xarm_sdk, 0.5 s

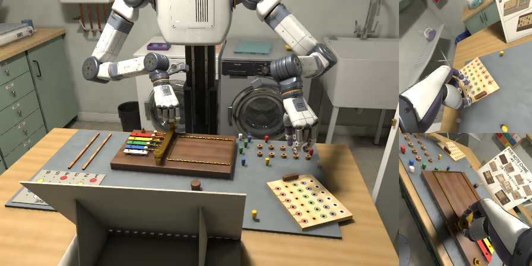R 346 -54 936, 1 0 -100, 88 48 0, 10, tips 6 30 124, 22 66 126, 6 45 69, -10 42 61, -22 41 56. L 561 342 988, -1 0 -100, -91 -41 1, 12, tips 11 -26 124, 21 -72 125, 6 -34 78, -12 -67 121, -18 -33 68. Base. Camera 1418 181 1490, -87 -11 -48, -12 99 -2
right.set_servo_cartesian([345.8, -54.4, 936.4, 179.8, 0.3, 118.4])
right.set_gripper_position(86)
right.move_thumb(5.6, 30.4, 124.5)
right.move_index(22.2, 65.6, 125.8)
right.move_middle(6.4, 44.5, 69.4)
right.move_ring(-10.2, 42.0, 61.1)
right.move_little(-21.7, 40.5, 55.7)
left.set_servo_cartesian([560.9, 341.7, 987.6, 179.7, 0.0, -65.9])
left.set_gripper_position(104)
left.move_thumb(11.1, -26.1, 124.4)
left.move_index(21.1, -72.2, 125.2)
left.move_middle(5.8, -33.5, 78.0)
left.move_ring(-12.4, -66.5, 121.2)
left.move_little(-17.7, -32.7, 67.8)
base.move(0.0, 0.0, 0.0)

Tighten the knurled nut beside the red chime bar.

right.set_servo_cartesian([345.4, -54.5, 936.8, 179.8, 0.3, 118.3])
right.set_gripper_position(131)
right.move_thumb(14.5, 25.3, 124.4)
right.move_index(14.4, 70.1, 125.4)
right.move_middle(6.4, 44.5, 69.5)
right.move_ring(-10.2, 42.0, 60.6)
right.move_little(-21.1, 40.6, 55.1)
left.set_servo_cartesian([560.7, 341.3, 987.7, 179.7, 0.0, -65.9])
left.set_gripper_position(103)
left.move_thumb(10.9, -26.3, 124.4)
left.move_index(21.1, -72.1, 125.1)
left.move_middle(5.8, -33.5, 77.9)
left.move_ring(-12.2, -66.2, 120.6)
left.move_little(-17.6, -32.7, 67.7)
